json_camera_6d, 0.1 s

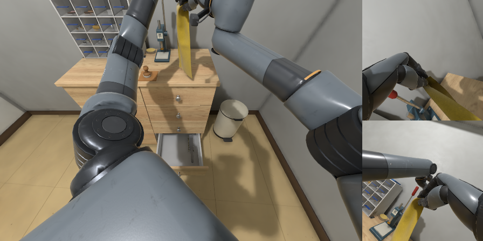R 12 -404 418, -38 -26 89, -24 -90 -36, 0, tips 15 40 124, 24 52 125, 6 53 125, -13 48 121. L 3 -568 566, 20 31 93, -46 87 -19, 0, tips 16 -38 124, 24 -53 125, 6 -51 125, -13 -48 121. Camera 1163, 0 -63 -78
{"right": {"position": [0.012, -0.404, 0.418], "rotation": [-0.891, 0.355, -0.283, -0.243, -0.899, -0.365], "gripper": 0.000, "thumb": [0.015, 0.040, 0.124], "index": [0.024, 0.052, 0.125], "middle": [0.006, 0.053, 0.125], "ring": [-0.013, 0.048, 0.121]}, "left": {"position": [0.003, -0.568, 0.566], "rotation": [0.865, 0.391, -0.315, -0.461, 0.868, -0.186], "gripper": 0.000, "thumb": [0.016, -0.038, 0.124], "index": [0.024, -0.053, 0.125], "middle": [0.006, -0.051, 0.125], "ring": [-0.013, -0.048, 0.121]}}

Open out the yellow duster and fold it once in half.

{"right": {"position": [0.007, -0.412, 0.409], "rotation": [-0.887, 0.357, -0.294, -0.240, -0.899, -0.367], "gripper": 0.001, "thumb": [0.018, 0.055, 0.119], "index": [0.023, 0.043, 0.122], "middle": [0.006, 0.047, 0.123], "ring": [-0.013, 0.047, 0.121]}, "left": {"position": [0.002, -0.575, 0.563], "rotation": [0.860, 0.400, -0.317, -0.467, 0.866, -0.176], "gripper": 0.000, "thumb": [0.018, -0.050, 0.120], "index": [0.023, -0.045, 0.123], "middle": [0.006, -0.048, 0.123], "ring": [-0.013, -0.047, 0.121]}}
